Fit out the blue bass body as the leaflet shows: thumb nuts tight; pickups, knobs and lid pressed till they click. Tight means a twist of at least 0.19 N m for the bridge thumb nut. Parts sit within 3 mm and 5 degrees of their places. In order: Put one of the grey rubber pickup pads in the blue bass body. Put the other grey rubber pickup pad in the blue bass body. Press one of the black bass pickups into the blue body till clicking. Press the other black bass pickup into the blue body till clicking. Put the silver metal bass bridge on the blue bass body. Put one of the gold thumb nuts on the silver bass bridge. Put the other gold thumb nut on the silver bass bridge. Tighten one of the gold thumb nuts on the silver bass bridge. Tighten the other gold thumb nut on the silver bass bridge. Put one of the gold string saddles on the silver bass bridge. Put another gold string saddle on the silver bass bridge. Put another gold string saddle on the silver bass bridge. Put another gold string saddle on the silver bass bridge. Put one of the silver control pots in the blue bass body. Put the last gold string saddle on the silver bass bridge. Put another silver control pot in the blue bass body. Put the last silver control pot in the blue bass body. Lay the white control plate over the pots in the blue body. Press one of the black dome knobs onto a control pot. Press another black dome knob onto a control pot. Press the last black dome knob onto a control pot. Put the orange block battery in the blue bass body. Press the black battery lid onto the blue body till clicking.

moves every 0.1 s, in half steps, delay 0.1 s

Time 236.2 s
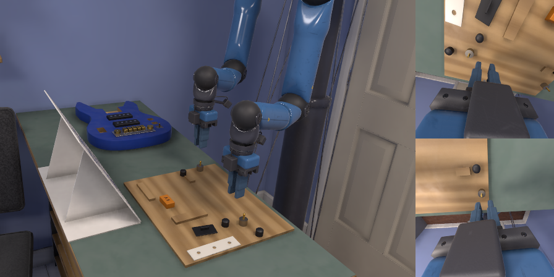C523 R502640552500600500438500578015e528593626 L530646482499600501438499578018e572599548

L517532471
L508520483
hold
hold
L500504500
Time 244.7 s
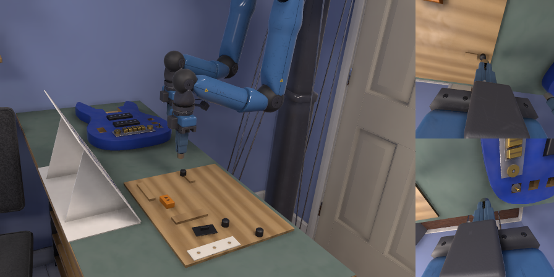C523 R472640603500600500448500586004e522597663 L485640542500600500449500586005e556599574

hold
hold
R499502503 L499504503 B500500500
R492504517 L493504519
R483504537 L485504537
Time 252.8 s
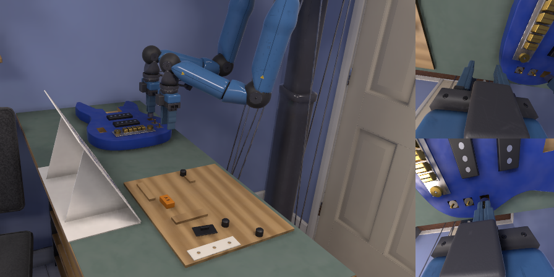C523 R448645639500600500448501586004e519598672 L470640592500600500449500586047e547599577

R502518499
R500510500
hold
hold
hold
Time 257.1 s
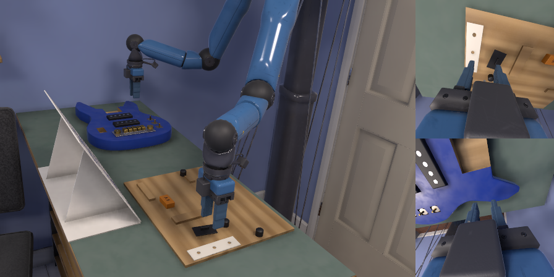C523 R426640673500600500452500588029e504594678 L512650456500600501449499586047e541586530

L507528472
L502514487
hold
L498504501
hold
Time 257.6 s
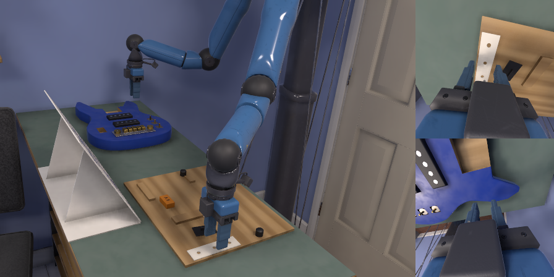C523 R426640673500600500452500588029e504594678 L514656449500600500449500586047e540581523

hold
hold
L500514500
L500524500
L501528502
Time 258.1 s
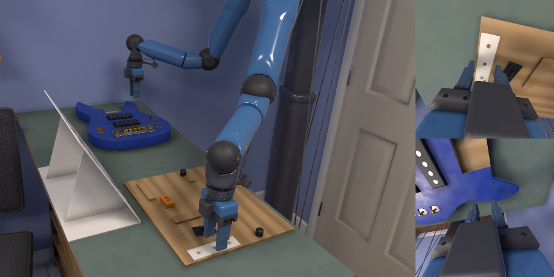C523 R426640673500600500452500588029e504594678 L514658449500600500449500586047e539581522

L500528500
L500520500
L500510500
hold
hold
L500506500500500500477
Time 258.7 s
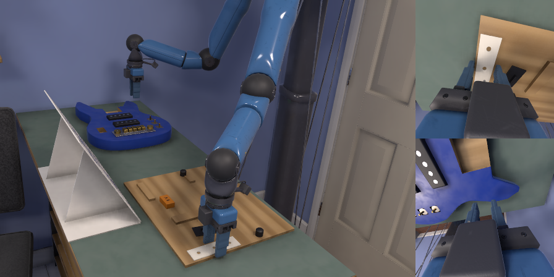C523 R426640673500600500452500588029e504594678 L514662449500600500449500586047e539580521

hold
hold
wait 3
L500506500
hold
hold
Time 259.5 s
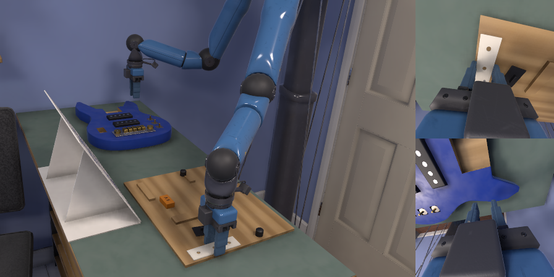C523 R426640673500600500452500588029e504594678 L514662449500600500449500586037e539580521

hold
L500496500
L499484503
L498462508500502500500
L494444518500504500500
L489440535500508500500
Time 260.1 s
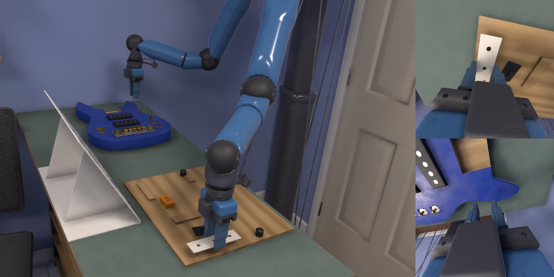C523 R425640673500600500452500588029e504594678 L513655450500600499450501586037e540582524

L482444555502514499500
L474462577502520499500
L468480593502524499500
L464494609502526499500
L460502621501530502500
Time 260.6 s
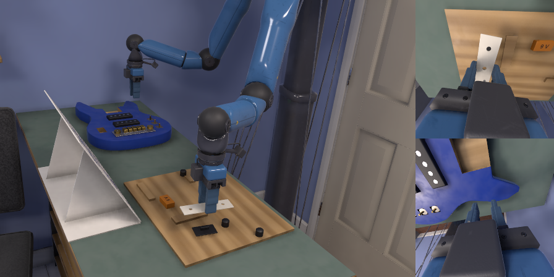C523 R426640673500600500452500588029e504594678 L507643470500600499465501594037e541591540

L458504627501532502500
L458504629502532499500
L456506631502532499500
L457506628503534501500
L457506628503534501500
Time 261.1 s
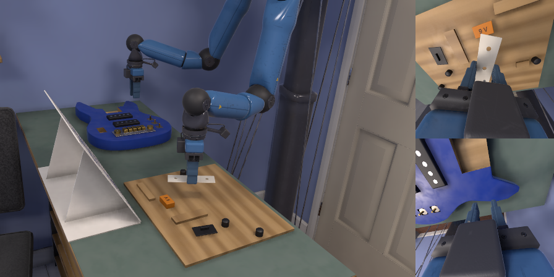C523 R426640673500600500452500588029e504594678 L495643505500600499494501600037e547598562

L457506628501532502500
L458504629501532502500
L458504629503532501500
L457504628502532499500
L457506628502534499500
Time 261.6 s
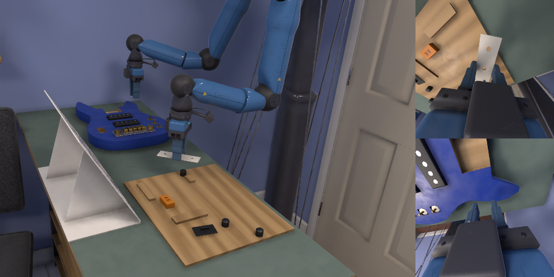C523 R426640673500600500452500588029e504594678 L482643543500600499528501596037e555599574

L455506629503534501500
L456504631503532501500
L458504629503532501500
L457504628503532501500
L455504629503532501500
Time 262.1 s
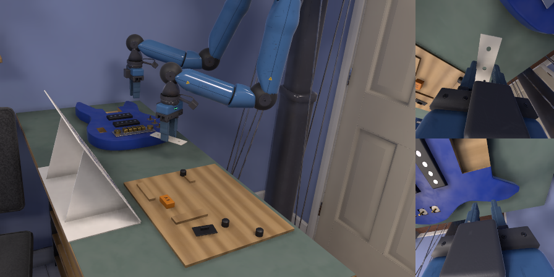C523 R426640673500600500452500588029e504594678 L472643575500600499553501585037e551599575

L456504631502532499500
L456504631500534500500
L457504628501532502500
L461504616503528501500
L466502601503526501500
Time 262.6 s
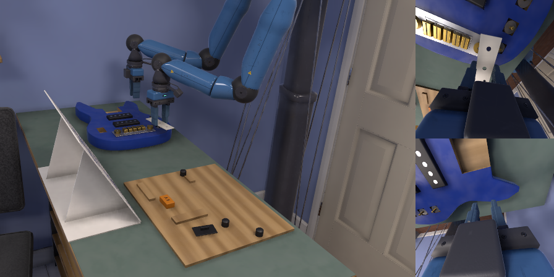C523 R425640673500600500452500588029e504594678 L459644613500600499578501563037e533596584

L471502583503522501500
L479502565500516500500
L487504543500510500500
L492504526501506502500
L496506512
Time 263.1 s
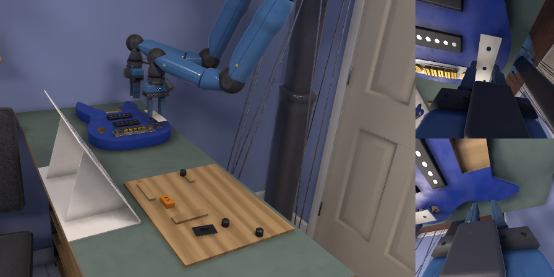C523 R425640673500600500452500588029e504594678 L454644628500600499585500552037e525592591

L499508503500502500500
L500508500
hold
hold
L502504499
hold
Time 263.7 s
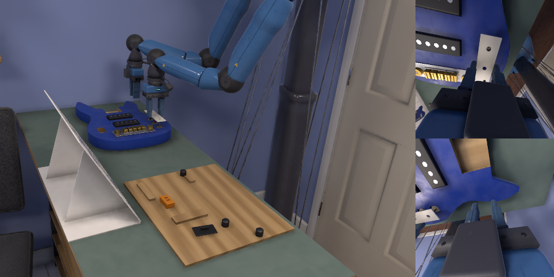C523 R425640673500600500452500588029e504594678 L453644629500600499586501551037e524591592

hold
hold
L500510500
L500516500
L500518500
L500518500
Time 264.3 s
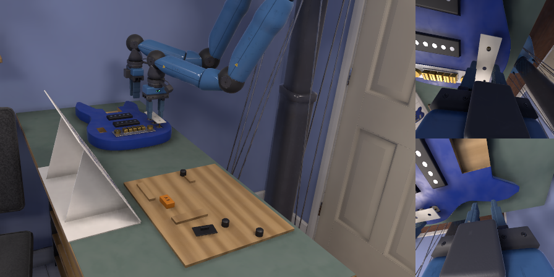C523 R425640673500600500452500588029e504594678 L454646629500600499586501551037e525592592

L500518500
L502514499
L500510500
L500506500
hold
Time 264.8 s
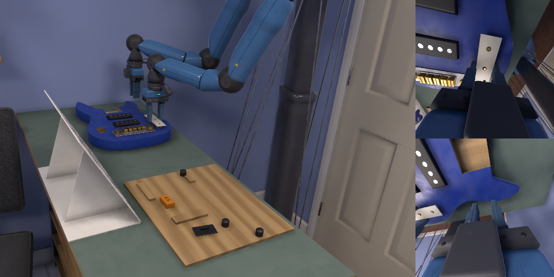C523 R426640673500600500452500588029e504594678 L453649629500600499586501551037e525592592

hold
L500512500
L500520500
L500518500
L500512500
L500508500
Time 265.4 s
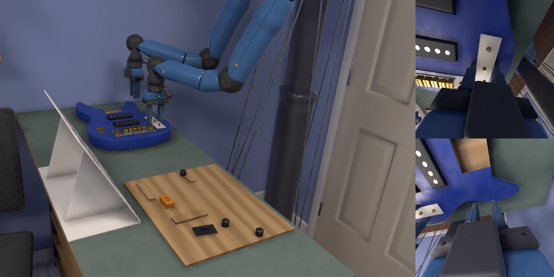C523 R426640673500600500452500588029e504594678 L453652629500600499586501551037e524592592

hold
hold
L502506499500500500514
L502506499500500500508
hold
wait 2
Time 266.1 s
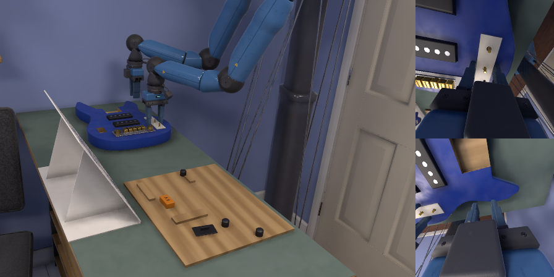C523 R425640673500600500452500588029e504594678 L453652629499600500586501551048e524592592

hold
R501502497 L499500498
R503502489 L499492498
R504504476 L499476498
R509504464 L501460494500498500500
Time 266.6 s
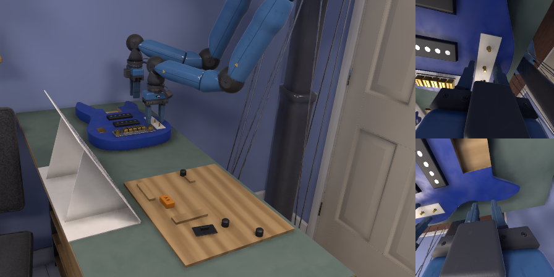C523 R426640672500600500452500588029e505594678 L453651629500600500586500551045e525592592

R513502449 L499456484500494500500
R517502436 L497462469500490500500
R516504431 L495476454500484500500
R515504432 L491492440500480500500
R512504443 L489500429500476500484
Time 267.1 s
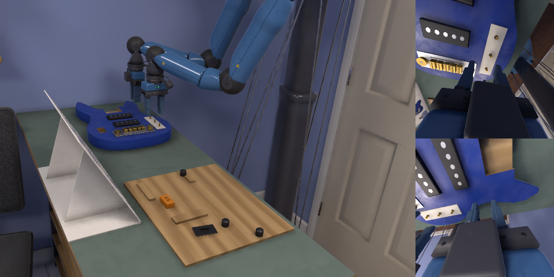C523 R429640657500600500452500588029e506594674 L453640622499600500582501558045e525592589

R509504457 L489504425500474500500
R505504474 L489504429500476500500
R503502486 L492504441499480498500
L495502458499486498500
L498502473498490501500
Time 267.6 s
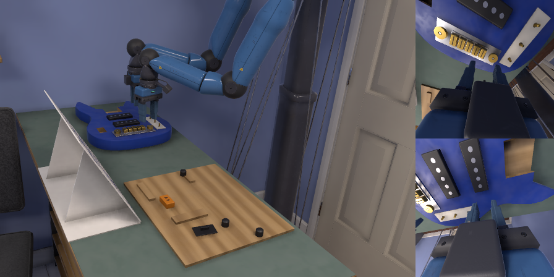C523 R431640647500600500452500588029e506594671 L450640602500600500566500575030e526594582

L499504487
L500504496
hold
hold
B500502502
B499508510
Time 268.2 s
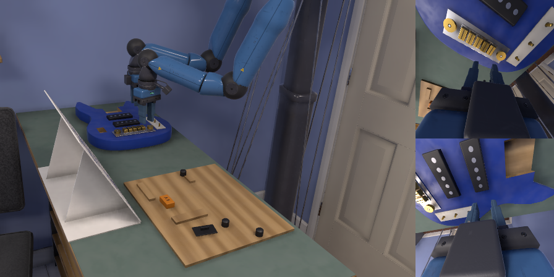C523 R431640647500600500452500588029e506594671 L449640599500600500563501577029e527594582

B498517521
B498525531
B497533541
B495540550
L503504493 B494546557
